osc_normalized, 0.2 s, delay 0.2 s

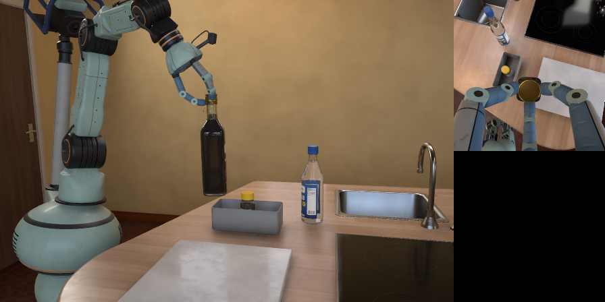R 210 -473 1303, 46 -25 -85, -79 -55 -27, 26, tips 0 -24 146, 19 13 146, -15 9 145. Camera -232 -1350 1320, 48 86 -16, 87 -49 -2

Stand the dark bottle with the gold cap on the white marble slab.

[-0.102, -0.282, -0.054, 0.004, 0.003, -0.197, 0.84, 0.000, 0.000, 0.000, 0.000, 0.000, 0.000, 0.000, 0.000, 0.000]
